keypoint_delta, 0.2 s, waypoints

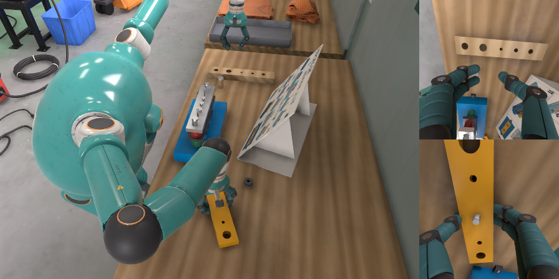R -2 766 478, -5 100 -3, -97 -6 -26, 47, tips 0 -53 145, 12 12 147, -12 11 147. L 97 612 1161, 0 100 0, 99 0 -16, 32, tips 0 25 145, 12 -24 146, -12 -24 147. Base. Camera 784, -1 71 70, 100 1 0

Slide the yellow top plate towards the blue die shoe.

R493502514483499500513501500t500541493i500471484m500471484 L500501502504500498496499500t500500500i500500500m500500500 B500499501
